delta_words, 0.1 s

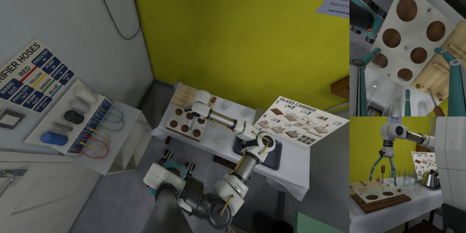R 146 884 329, 0 100 -1, 34 1 94, 173, tips 0 -93 199, 80 46 199, -81 47 199. Base. Camera 994, 0 93 36, 100 0 0

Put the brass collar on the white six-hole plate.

R right 62 away 31 ccw 4 close 21t500512500i489494500m511494500 B500500500
